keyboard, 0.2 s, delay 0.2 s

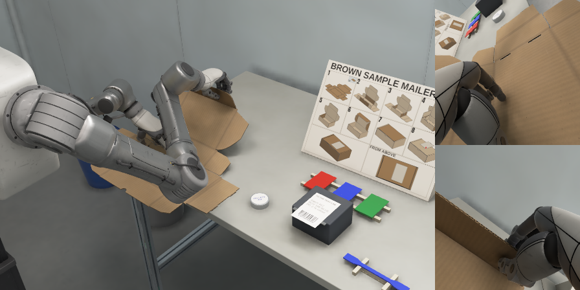R -66 887 1563, 23 94 27, 61 -35 71, 0, tips 19 50 131, 24 65 135, 7 65 137, -12 65 133. L -277 1028 1470, 4 100 7, -90 1 44, 56, tips 10 -1 134, 14 -97 135, 7 -47 75, -11 -44 67. Base. Camera 1846, -4 57 82, 100 8 0

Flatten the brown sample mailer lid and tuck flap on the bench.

R> d1 f4 w2 k1 thumb 0 -3 1 index 0 2 0 middle -1 3 0 ring 0 2 0 L> x15 thumb 0 -1 -1 index 0 2 0 ring 0 -1 -1
